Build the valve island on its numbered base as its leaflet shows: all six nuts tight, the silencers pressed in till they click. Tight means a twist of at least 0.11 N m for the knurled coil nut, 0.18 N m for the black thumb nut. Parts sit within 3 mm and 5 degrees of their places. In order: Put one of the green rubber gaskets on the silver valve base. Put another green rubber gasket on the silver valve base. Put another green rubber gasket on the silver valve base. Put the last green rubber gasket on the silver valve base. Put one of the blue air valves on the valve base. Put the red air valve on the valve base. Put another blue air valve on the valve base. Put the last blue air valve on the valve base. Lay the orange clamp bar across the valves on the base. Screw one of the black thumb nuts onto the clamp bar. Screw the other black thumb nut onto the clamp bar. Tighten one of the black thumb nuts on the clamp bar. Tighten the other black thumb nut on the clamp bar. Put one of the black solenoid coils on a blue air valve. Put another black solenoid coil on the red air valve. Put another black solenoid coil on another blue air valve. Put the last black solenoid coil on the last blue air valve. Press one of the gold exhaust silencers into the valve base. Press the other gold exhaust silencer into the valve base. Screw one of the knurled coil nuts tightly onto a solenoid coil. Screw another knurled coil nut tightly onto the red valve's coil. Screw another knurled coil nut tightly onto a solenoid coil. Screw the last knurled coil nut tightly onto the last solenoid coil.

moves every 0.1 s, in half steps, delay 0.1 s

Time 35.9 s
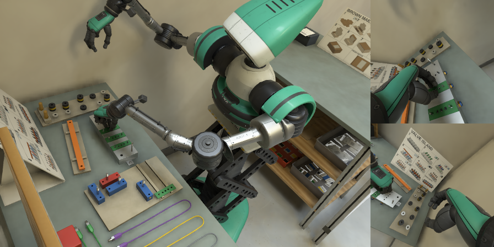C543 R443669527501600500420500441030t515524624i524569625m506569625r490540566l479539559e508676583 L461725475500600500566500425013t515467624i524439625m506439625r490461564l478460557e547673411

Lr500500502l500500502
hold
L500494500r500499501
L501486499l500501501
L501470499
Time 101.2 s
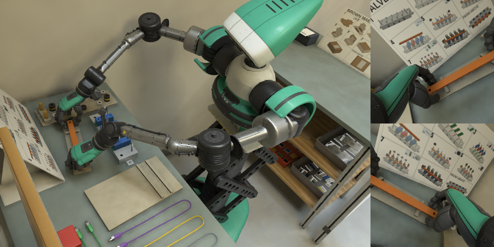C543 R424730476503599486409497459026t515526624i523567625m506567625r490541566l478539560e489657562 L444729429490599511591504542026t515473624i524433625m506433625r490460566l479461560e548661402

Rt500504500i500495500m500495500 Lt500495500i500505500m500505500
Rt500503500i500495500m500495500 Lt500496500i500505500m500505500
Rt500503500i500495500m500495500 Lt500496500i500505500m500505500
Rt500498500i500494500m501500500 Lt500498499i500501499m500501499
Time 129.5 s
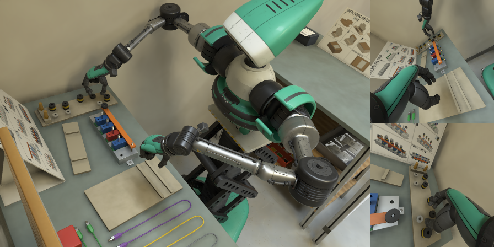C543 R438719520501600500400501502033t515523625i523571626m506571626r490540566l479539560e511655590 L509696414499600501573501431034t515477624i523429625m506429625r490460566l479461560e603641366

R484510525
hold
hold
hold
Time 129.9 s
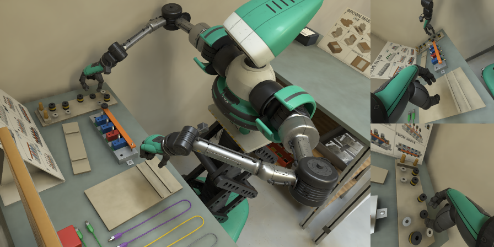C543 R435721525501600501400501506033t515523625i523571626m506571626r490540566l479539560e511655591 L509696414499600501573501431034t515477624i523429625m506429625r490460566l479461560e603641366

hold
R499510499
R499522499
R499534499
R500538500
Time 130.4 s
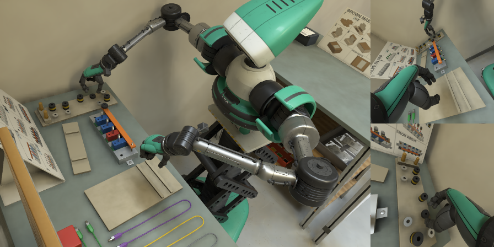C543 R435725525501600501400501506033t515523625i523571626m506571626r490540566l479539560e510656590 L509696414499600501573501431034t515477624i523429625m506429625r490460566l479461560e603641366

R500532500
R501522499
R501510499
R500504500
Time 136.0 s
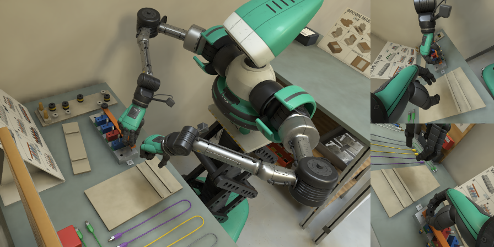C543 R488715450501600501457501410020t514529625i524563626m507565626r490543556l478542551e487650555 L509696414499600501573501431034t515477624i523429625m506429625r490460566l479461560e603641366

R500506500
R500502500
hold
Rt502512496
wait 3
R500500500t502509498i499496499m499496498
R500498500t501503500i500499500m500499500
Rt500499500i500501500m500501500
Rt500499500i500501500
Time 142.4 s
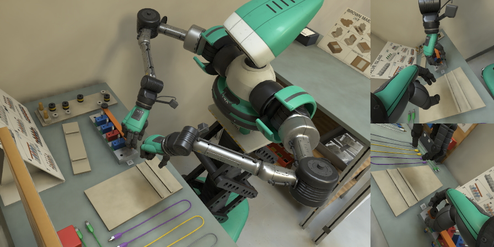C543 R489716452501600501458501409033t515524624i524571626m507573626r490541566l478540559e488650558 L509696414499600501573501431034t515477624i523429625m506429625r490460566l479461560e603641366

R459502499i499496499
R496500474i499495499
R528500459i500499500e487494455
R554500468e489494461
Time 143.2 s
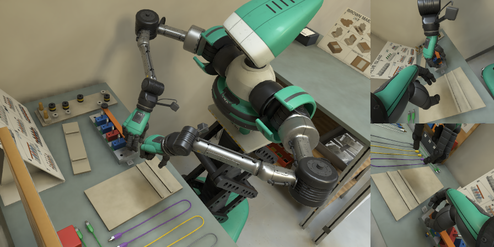C543 R493716449501600501457502410030t515524624i524569625m506569625r490541566l478540559e486650554 L509696414499600501573501431034t515477624i523429625m506429625r490460566l479461560e603641366

R449500533
R447502518
R459502499
R494500476i499495499
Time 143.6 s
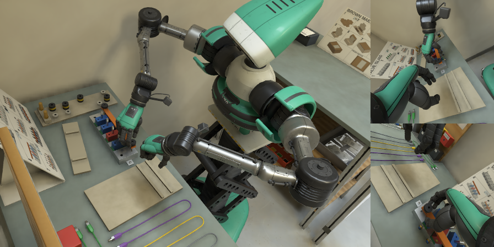C543 R484717453501600501457502410031t515524624i524571626m506569625r490541566l478540559e488650558 L509696414499600501573501431034t515477624i523429625m506429625r490460566l479461560e603641366

R528498459i500499500e487492455
R556498466
R560498486
R536500510t504505500
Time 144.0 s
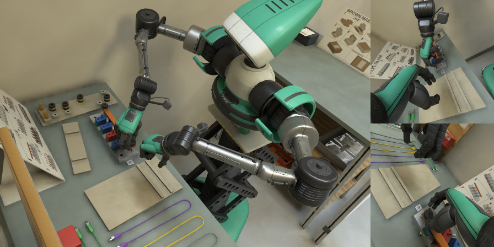C543 R490716447501600501457502410032t513522625i524569625m506569625r490541566l478540559e486650552 L509696414499600501573501431034t515477624i523429625m506429625r490460566l479461560e603641366

R501500528t501502500
R465500536
R449500533
R447502518
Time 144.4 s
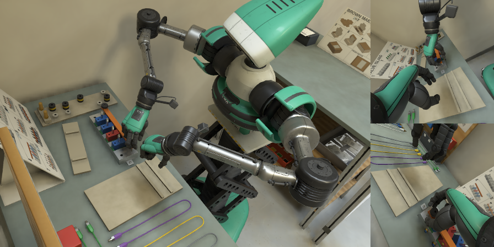C543 R489716452501600501457501409032t515525624i524571626m507573626r490541566l478540559e488650558 L509696414499600501573501431034t515477624i523429625m506429625r490460566l479461560e603641366

R456502502
R476500494i498495499
Ri499499500
hold
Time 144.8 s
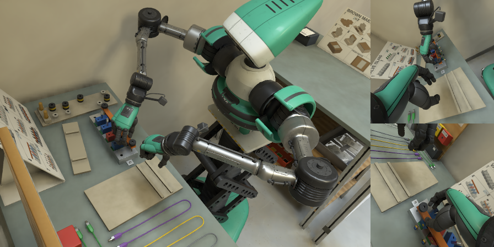C543 R482717453501600501457502410029t515525624i523569625m506569625r490541566l478540559e488651558 L509696415499600501573501431034t515477624i523429625m506429625r490460566l479461560e603641366

hold
R518500481e494492478
R537500464e488492457
R556500466e490494458
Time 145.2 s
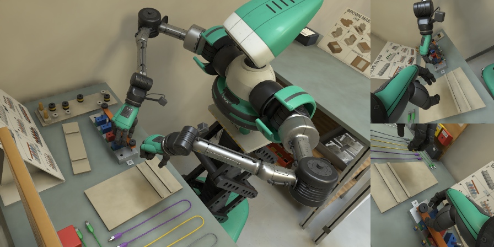C543 R484716450501600501457502410029t515525625i523569626m506569625r490541566l478540559e486649554 L509695415499600501573501431034t515477624i523429625m506429625r490460566l479461560e603640366

R560502486t501501500
R538496509t504504500
R503500530
R465500536
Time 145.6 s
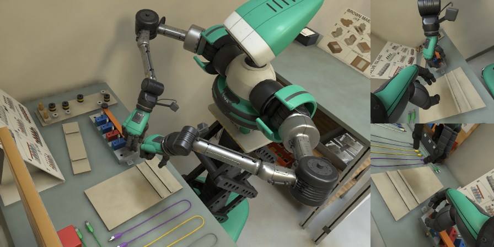C543 R493716449501600501457502410029t515524625i523569626m506569625r490541566l478540559e486650554 L509696414499600501573501431034t515477624i523429625m506429625r490460566l479461560e603640366

R447500534
R447502518
R459502499
R496500474i500495499
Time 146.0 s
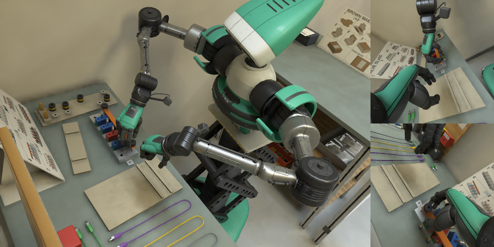C543 R483717453501600501457502410030t515525625i523570626m506569625r490541566l478540559e488650558 L509696414499600501573501431034t515477624i523429625m506429625r490460566l479461560e603640366

R528498459i500499500e487494455
R554500468e490494458
R560498486i500501500
R538498509t504504499
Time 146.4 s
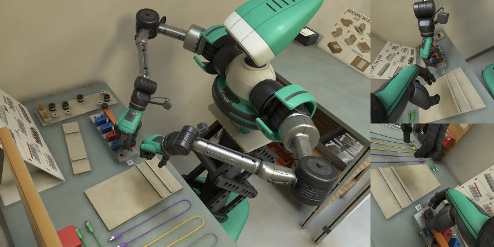C543 R490717448501600501457502410032t513522625i524569626m506569625r490541566l478540559e486649552 L509696414499600501573501431034t515477624i523429625m506429625r490460566l479461560e603641366

R501500528
R465500536
R449500533
R447502518t499500500
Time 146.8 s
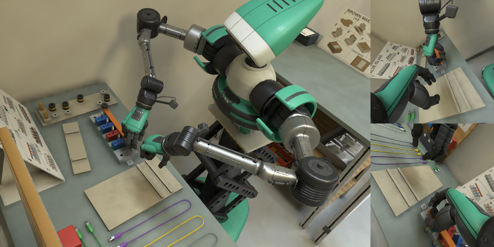C543 R489716452501600501457501410032t516525624i524571626m507573626r490541566l478540559e488650558 L509696414499600501573501431034t515477624i523429625m506429625r490460566l479461560e603641366

R459502499
R494500476i499495499
R528498459i500499500e487492455
R554498468
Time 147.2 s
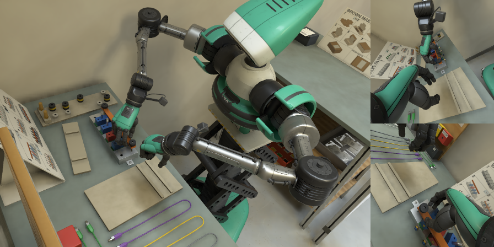C543 R484717450502600501457502410029t515525624i524569625m506569625r490541566l478540559e486650554 L509696415499600501573501431034t515477624i523429625m506429625r490460566l479461560e603641366

R560498486
R538498509t505504500
R501500528
R465500536t501500500
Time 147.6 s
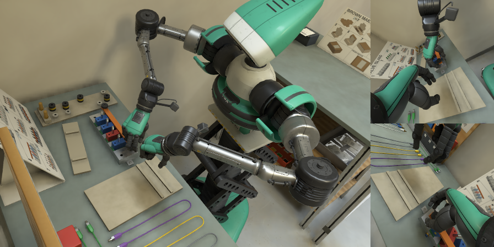C543 R493716449501600501457502410030t515524624i524569625m506569625r490541566l478540559e486650554 L509696414499600501573501431034t515477624i523429625m506429625r490460566l479461560e603641366

R449500533
R447502518t499500500
R459502499
R494500476i499495499e492492473
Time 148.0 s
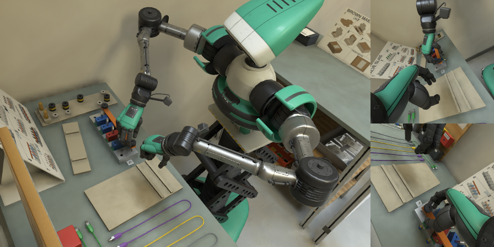C543 R483717453501600501457502410030t515524624i524570626m506569625r490541566l478540559e488650558 L509696414499600501573501431034t515477624i523429625m506429625r490460566l479461560e603641366

R528498459i500499500e487492455
R554498468e490496458
R560500486e494502478
R536498510t504504500e501500507
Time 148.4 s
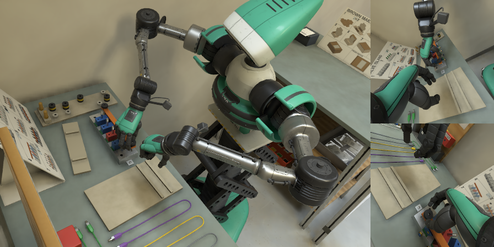C543 R491717447501600501457502410031t514523624i524569626m506569625r490541566l478540559e486649552 L509696414499600501573501431034t515477624i523429625m506429625r490460566l479461560e603641366

R501498528
R465500536
R449500533
R447500518
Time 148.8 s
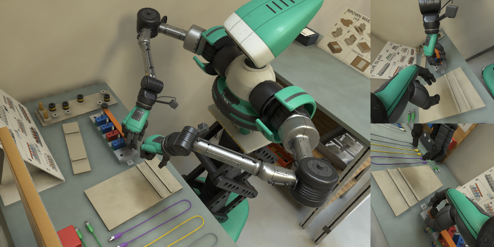C543 R489716452501600501457501409033t515525625i525571626m507573626r490541566l478540559e488650558 L509696414499600501573501431034t515477624i523429625m506429625r490460566l479461560e603641366

R460500498
R493500474i498495499
R528500459i499499500
R554500468e489494461
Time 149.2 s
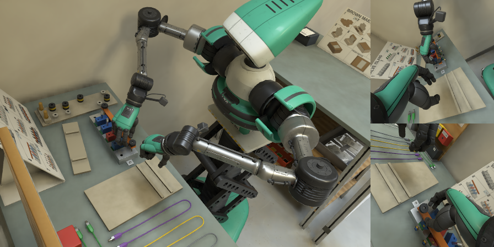C543 R484717450501600501457502410029t515525625i523569625m506569625r490541566l478540559e486650554 L509696415499600501573501431034t515477624i523429625m506429625r490460566l479461560e603641366

R560500486
R536498510
R501498528
R465500536
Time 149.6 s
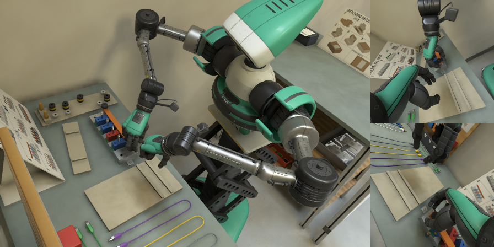C543 R492716450501600501457501410030t515524625i523569626m507570625r490541566l478540559e486649554 L509696414499600501573501431034t515477624i523429625m506429625r490460566l479461560e603641366

R449500533
R447502518
R459502499
R494500476i500496499
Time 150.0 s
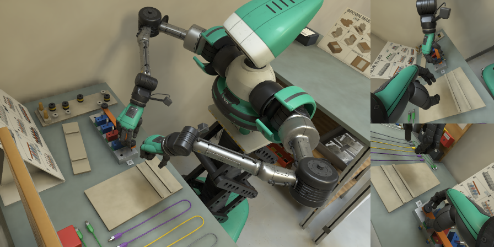C543 R484717453501600501457502410031t515524625i524571626m506569625r490541566l478540559e488650558 L509696414499600501573501431034t515477624i523429625m506429625r490460566l479461560e603641366

R528498459e487492455
R554498468e489492461
R560498486i500501500e496496477 Le498492504
R538498509
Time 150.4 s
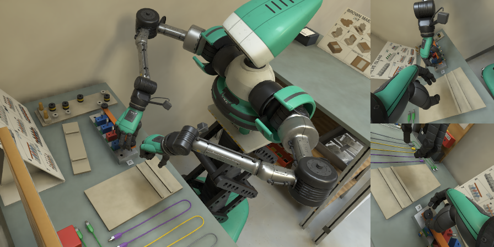C543 R491717447501600501457502410031t514523625i524569625m506569625r490541566l478540559e486649551 L509696414499600501573501431034t515477624i523429625m506429625r490460566l479461560e603641366

R501500528
R467502538
R449500533
R450502516
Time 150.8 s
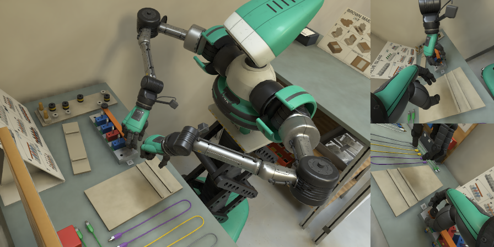C543 R489716452501600501458501409033t515524625i524571626m507574626r490541566l478540559e488650558 L509696414499600501573501431034t515477624i523429625m506429625r490460566l479461560e603640366

R468500497m499496499
R502500482i499495499m500499500
R525498480i500498500
R526498487m500501500
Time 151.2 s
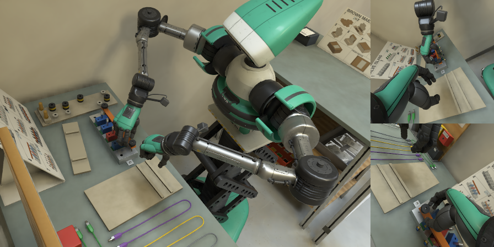C543 R485717451501600501457502410029t515525625i524569625m506569625r490541566l478540559e487650556 L509696415499600501573501431034t515477624i523429625m506429625r490460566l479461560e603640366

Ri500501500
hold
hold
R500500500
